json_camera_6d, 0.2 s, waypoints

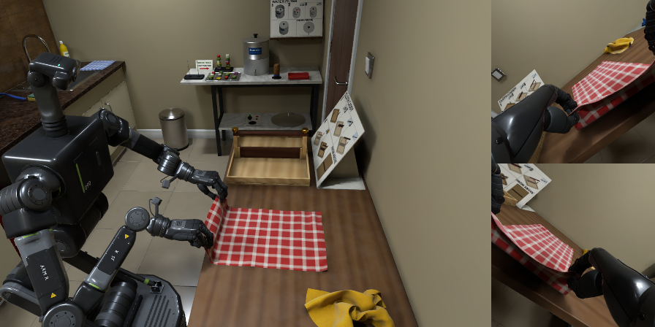R -123 252 1044, 51 73 46, 86 -42 -29, 0, tips 15 44 122, 23 54 126, 6 54 124, -10 42 56, -22 42 51. L -95 131 1231, 50 79 37, -84 32 44, 0, tips 16 -45 123, 23 -57 125, 6 -58 124, -10 -43 57, -21 -42 52. Base. Camera 833, -4 -84 -54
{"right": {"position": [-0.123, 0.252, 1.044], "rotation": [0.015, -0.541, 0.841, 0.858, -0.425, -0.289], "gripper": 0.000, "thumb": [0.015, 0.044, 0.122], "index": [0.023, 0.054, 0.126], "middle": [0.006, 0.054, 0.124], "ring": [-0.010, 0.042, 0.056], "little": [-0.022, 0.042, 0.051]}, "left": {"position": [-0.095, 0.131, 1.231], "rotation": [-0.227, 0.527, -0.819, -0.838, 0.323, 0.440], "gripper": 0.000, "thumb": [0.016, -0.045, 0.123], "index": [0.023, -0.057, 0.125], "middle": [0.006, -0.058, 0.124], "ring": [-0.010, -0.043, 0.057], "little": [-0.021, -0.042, 0.052]}, "base": [0.000, 0.000, 0.000]}

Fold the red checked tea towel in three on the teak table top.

{"right": {"position": [-0.111, 0.242, 1.035], "rotation": [0.016, -0.546, 0.838, 0.897, -0.362, -0.252], "gripper": 0.000, "thumb": [0.017, 0.055, 0.118], "index": [0.021, 0.045, 0.122], "middle": [0.006, 0.051, 0.122], "ring": [-0.010, 0.042, 0.056], "little": [-0.021, 0.041, 0.052]}, "left": {"position": [-0.084, 0.121, 1.224], "rotation": [-0.226, 0.522, -0.822, -0.879, 0.255, 0.404], "gripper": 0.000, "thumb": [0.016, -0.048, 0.122], "index": [0.023, -0.054, 0.124], "middle": [0.006, -0.056, 0.124], "ring": [-0.010, -0.043, 0.057], "little": [-0.021, -0.042, 0.052]}, "base": [0.000, 0.000, 0.000]}
